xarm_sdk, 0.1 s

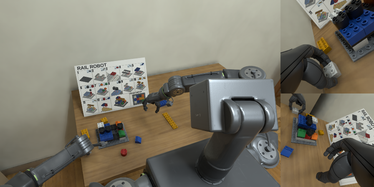R 488 -58 155, 0 -1 -100, 64 77 0, 41, tips 13 13 105, 20 66 105, 5 67 105, -8 34 55, -18 33 50. L 457 288 18, 0 0 -100, -100 -9 0, 34, tips 12 -16 105, 20 -62 105, 6 -62 106, -9 -34 55, -18 -32 50. Base. Camera -69 241 789, 71 -29 -64, -35 -94 4
right.set_servo_cartesian([488.5, -58.1, 155.4, -179.7, 0.2, 140.0])
right.set_gripper_position(435)
right.move_thumb(12.8, 12.6, 104.7)
right.move_index(20.1, 66.3, 105.5)
right.move_middle(5.1, 66.7, 104.8)
right.move_ring(-8.0, 33.7, 55.3)
right.move_little(-17.9, 33.0, 49.8)
left.set_servo_cartesian([457.4, 288.3, 18.2, -179.8, 0.0, -84.6])
left.set_gripper_position(354)
left.move_thumb(12.5, -15.6, 104.5)
left.move_index(19.9, -62.0, 105.3)
left.move_middle(5.7, -61.6, 105.5)
left.move_ring(-8.6, -34.0, 55.4)
left.move_little(-17.6, -32.4, 50.2)
base.move(0.0, 0.0, 0.0)

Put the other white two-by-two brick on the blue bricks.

right.set_servo_cartesian([488.3, -57.8, 155.4, -179.7, 0.2, 140.0])
right.set_gripper_position(436)
right.move_thumb(12.6, 12.7, 104.7)
right.move_index(19.3, 66.1, 105.4)
right.move_middle(5.1, 66.5, 104.7)
right.move_ring(-8.1, 33.8, 54.8)
right.move_little(-17.7, 32.6, 49.4)
left.set_servo_cartesian([457.5, 288.1, 19.5, -179.9, 0.0, -84.6])
left.set_gripper_position(268)
left.move_thumb(12.5, -19.6, 104.5)
left.move_index(19.9, -57.0, 105.3)
left.move_middle(5.7, -55.6, 105.5)
left.move_ring(-8.7, -34.0, 54.6)
left.move_little(-17.2, -32.5, 50.3)
base.move(0.1, 0.0, 0.0)
